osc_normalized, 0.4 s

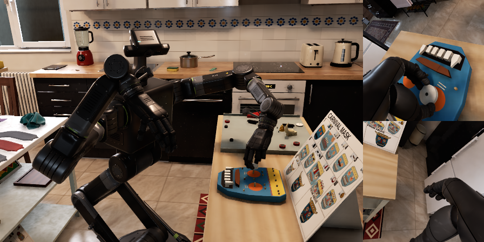R 380 -349 291, 0 0 -100, 100 0 0, 96, tips 15 -12 123, 21 106 124, 4 106 125, -13 107 122, -28 104 102. L 500 72 69, 0 0 -100, 7 100 0, 31, tips 15 -23 124, 24 -69 125, 7 -69 125, -11 -43 56, -22 -42 51. Base. Camera 915 -985 651, -54 77 -34, 82 57 -3

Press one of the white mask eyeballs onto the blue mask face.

[-0.001, 0.002, 0.001, 0.000, 0.000, 0.000, -1.00, 0.000, 0.000, 0.000, 0.000, 0.000, 0.000, 0.000, 0.000, 0.000, 0.000, 0.000, 0.000, 0.000, 0.000, 0.000, 0.007, -0.012, -0.018, 0.000, 0.000, 0.000, 0.66, 0.000, 0.000, 0.000, 0.000, 0.000, 0.000, 0.000, 0.000, 0.000, 0.000, 0.000, 0.000, 0.000, 0.000, 0.000, 0.000, 0.000, 0.000]
